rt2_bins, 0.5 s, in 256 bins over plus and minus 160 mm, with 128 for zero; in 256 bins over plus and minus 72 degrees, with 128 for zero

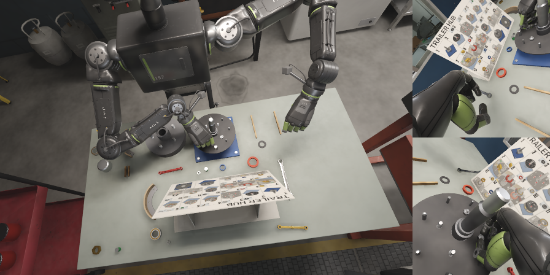R 284 80 923, -2 4 -100, 83 55 0, 1, tips 18 35 106, 18 59 107, 7 43 71, -10 40 62, -21 39 56. L 318 403 1015, 1 1 -100, -76 65 0, 8, tips 18 -30 106, 18 -63 108, 7 -43 74, -10 -40 66, -22 -39 60. Base. Camera 646 126 1761, -41 -5 -91, 13 98 -11

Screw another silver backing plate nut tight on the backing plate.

0 128 129 128 129 127 141 239 126 117 134 127 137 132 128 128 130 128 128 130 127 129 129 128 129 128 128 128 128 235 128 128 128 128 128 128 128 128 128 128 128 128 128 128 128 128 128 128
